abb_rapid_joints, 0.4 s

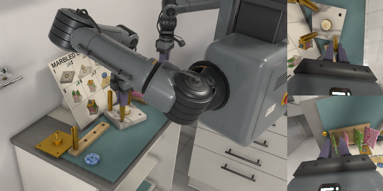R joints 108 38 -118 85 -74 15 120, 555 -290 160, 0 0 -100, -27 96 0, 28. L joints 109 22 -117 109 -61 7 -103, 455 69 141, 7 -9 -99, -99 14 -8, 15. Torso joints 605. Camera -307 769 824, 58 -62 -53, -71 -70 6
T_ROB_R: MoveAbsJ [107.6,38.4,-117.9,85.3,-74.5,15.1,119.9], vmax, fine, tool0;
T_ROB_R: g_MoveTo 28.2;
T_ROB_L: MoveAbsJ [109.3,22.1,-116.8,109.1,-60.6,7.2,-102.6], vmax, fine, tool0;
T_ROB_L: g_MoveTo 15.5;
Set_torso [605.0];

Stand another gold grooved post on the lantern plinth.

T_ROB_R: MoveAbsJ [107.6,38.5,-117.9,85.4,-74.5,15.1,119.9], vmax, fine, tool0;
T_ROB_L: MoveAbsJ [108.6,22.6,-117.3,109.3,-60.1,6.4,-103.1], vmax, fine, tool0;
T_ROB_L: g_MoveTo 0.0;
